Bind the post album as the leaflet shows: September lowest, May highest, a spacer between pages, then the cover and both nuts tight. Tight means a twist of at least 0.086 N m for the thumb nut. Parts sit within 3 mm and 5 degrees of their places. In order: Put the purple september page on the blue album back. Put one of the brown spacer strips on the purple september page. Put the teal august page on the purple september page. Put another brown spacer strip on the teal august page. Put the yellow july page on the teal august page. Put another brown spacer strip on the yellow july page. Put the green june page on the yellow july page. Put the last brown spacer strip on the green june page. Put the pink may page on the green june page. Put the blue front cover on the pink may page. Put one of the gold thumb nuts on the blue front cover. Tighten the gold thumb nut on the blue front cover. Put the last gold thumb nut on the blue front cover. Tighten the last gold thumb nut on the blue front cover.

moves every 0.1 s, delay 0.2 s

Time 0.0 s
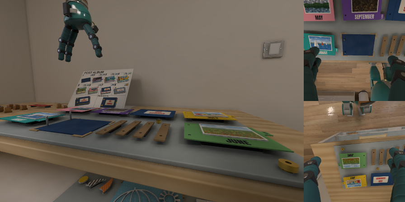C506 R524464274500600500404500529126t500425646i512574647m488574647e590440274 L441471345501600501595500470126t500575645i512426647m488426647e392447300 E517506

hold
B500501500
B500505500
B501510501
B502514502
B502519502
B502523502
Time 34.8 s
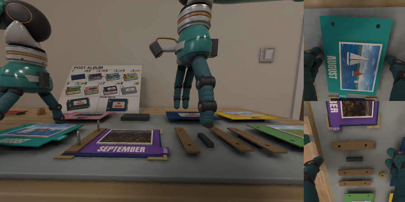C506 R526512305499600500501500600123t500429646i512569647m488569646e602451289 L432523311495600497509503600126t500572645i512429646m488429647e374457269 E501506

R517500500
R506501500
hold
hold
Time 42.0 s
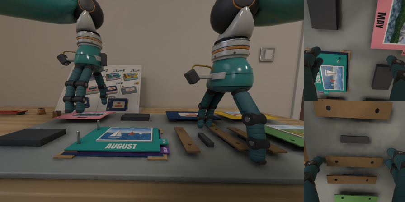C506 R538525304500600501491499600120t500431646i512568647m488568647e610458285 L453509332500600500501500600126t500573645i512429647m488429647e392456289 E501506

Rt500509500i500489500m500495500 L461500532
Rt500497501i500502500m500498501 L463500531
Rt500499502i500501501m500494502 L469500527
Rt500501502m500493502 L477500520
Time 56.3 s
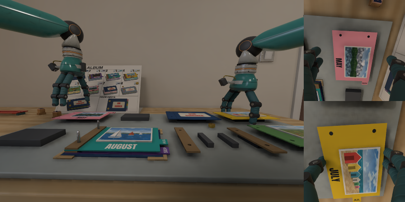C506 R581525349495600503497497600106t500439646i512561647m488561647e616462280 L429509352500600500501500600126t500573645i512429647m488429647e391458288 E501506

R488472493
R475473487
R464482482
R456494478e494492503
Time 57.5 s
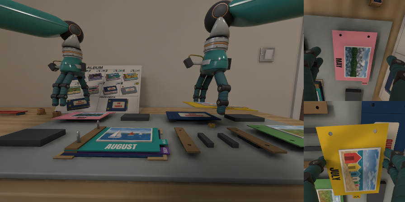C506 R538513327495600504499496600106t500439646i512561647m488561647e604455289 L429509352500600500501500600126t500573645i512429647m488429647e391458288 E501506

R453501476e469498517
R453500477e466497516
R453500477e463497515
R453500476e460496514
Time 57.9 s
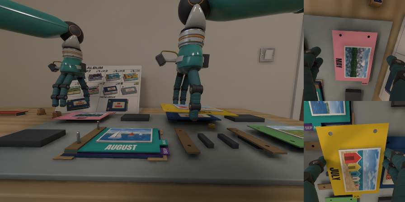C506 R517513317496600504500496600106t500439646i512561647m488561647e590454296 L429509352500600500501500600126t500573645i512429647m488429647e391458288 E501506

R453500476500501500500e458496511
R453500477e456496509
R453500477500501501500e455495505
R456502478
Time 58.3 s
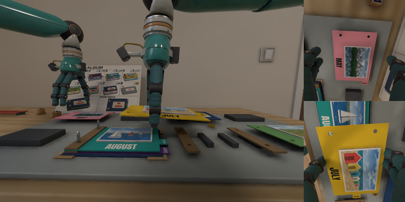C506 R494513306496600504500496600106t500439646i512561647m488561647e571452301 L429509352500600500501500600126t500573645i512429647m488429647e391458288 E501506

R467506484
R479510490
R491508495i500493502
hold
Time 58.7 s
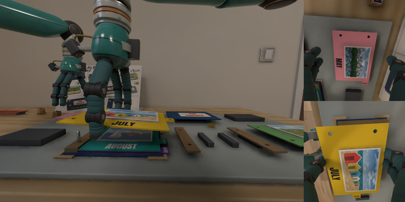C506 R480515299495600504501496600106t500439646i512561647m488561647e557452302 L429509352500600500501500600126t500573645i512429647m488429647e391458289 E501506

R500500500
hold
hold
R500501505
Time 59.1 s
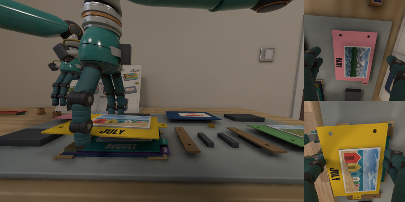C506 R479516299495600504501496600106t500439646i512561647m488561647e556452302 L429509352500600500501500600126t500573645i512429647m488429647e391458288 E501506

R501502509
R502504513
R502504515
R502503513
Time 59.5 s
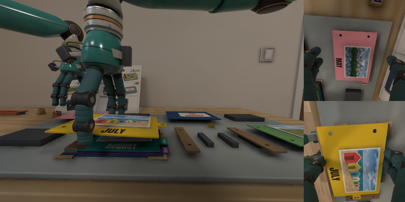C506 R479517301495600504501496600106t500439646i512561647m488561647e557453303 L429509352500600500501500600126t500573645i512429647m488429647e391458288 E501506

R501502509500501500500
R500503505
R500505502
R500505500
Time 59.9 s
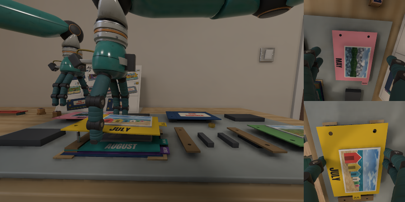C506 R480518306495600504502496600106t500439646i512561647m488561647e557455303 L429509352500600500501500600126t500573645i512429647m488429647e391458288 E501506

R500505499
R500504500
R500504500
R500505500500500499500
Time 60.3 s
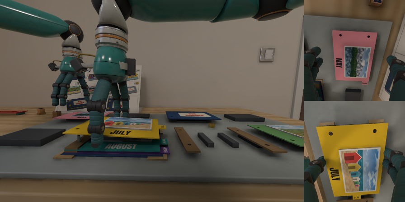C506 R480521306495600504502496600106t500439646i512561647m488561647e557456303 L429509352500600500501500600126t500573645i512429647m488429647e391458288 E501506

R500505500499500498500
R500505500498500497500
R500505500498500497500
R500505501498500498500
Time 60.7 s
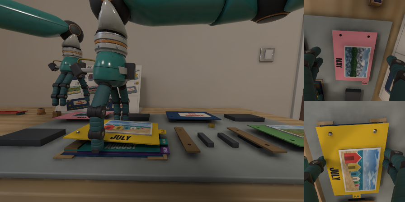C506 R480522306497600503502497600106t500439646i512561647m488561647e556457303 L429509352500600500501500600126t500573645i512429647m488429647e391458288 E501506

R500504500498500498500
R500502500
hold
hold
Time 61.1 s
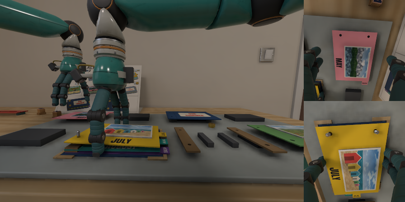C506 R480524306500600500502500600106t500439646i512561648m488561647e554458303 L429509352500600500501500600126t500573645i512429647m488429647e391458288 E501506

R500501500t500506501i500495501m500496501
Rt500502500i500498500m500499500
R500500500t500499500i500501500m500501500
R500496500t500498500i500502500m500502500
R500486500t500497500i500503500m500503500
R503476500t500501500i500499500m500499500
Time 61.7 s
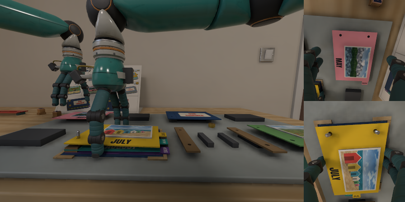C506 R480524306500600500502500600109t500437646i512563647m488563647e554458303 L429509352500600500501500600126t500573645i512429647m488429647e391458288 E501506

R515471499t500495500i500505500m500504500e515480497
R529472497t500495500i500504500
R540483497i500504500m500505500
R547494497i500502499m500502499
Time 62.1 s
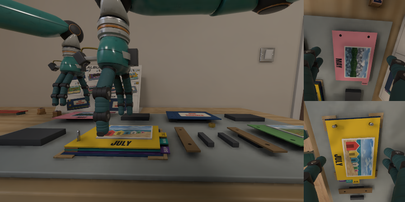C506 R488511306500600500502500600119t500431646i512567647m488567647e561451302 L429508352500600500501500600126t500573645i512429647m488429647e391458289 E501506

R550501497
R549501497499501500500t500499500
R541500497
R530500498e529497489
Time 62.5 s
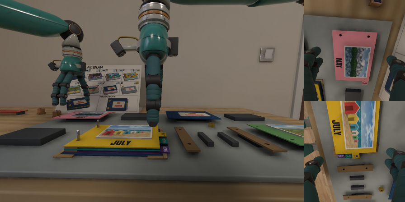C506 R507511304500600500502500600121t500430646i512569646m488568647e581451299 L429508352500600500501500600126t500573645i512429647m488429647e391458289 E501506

R516501499500500499500
hold
R500501500
hold
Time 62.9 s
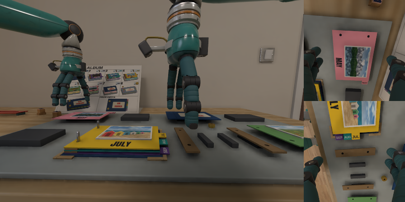C506 R515512304500600500503500600122t500429646i512569646m488568646e589451296 L429509352500600500501500600126t500573645i512429647m488429647e391458288 E501506

R500500500
R501505500500497500500
R501512500501494500500
R501520500501493500500
R501524500501493500500
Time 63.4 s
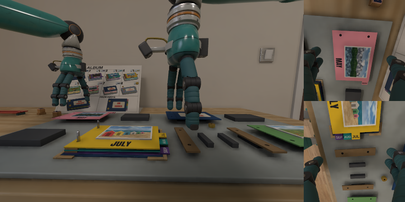C506 R515513304500600500500500600122t500429646i512569646m488568646e590452296 L429509352500600500501500600126t500573645i512429647m488429647e391458289 E501506

R501524500501495500500
R501521500
R500512500
R500504501
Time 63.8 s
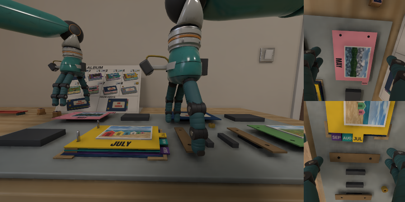C506 R516524303500600501491499600122t500430646i512569646m488569646e590458297 L429509352500600500501500600126t500573645i512429647m488429647e391458288 E501506

hold
hold
Rt500504499i500495500m500495500
Rt500512499i500487500m500487500
Rt500512500i500488500m500488500
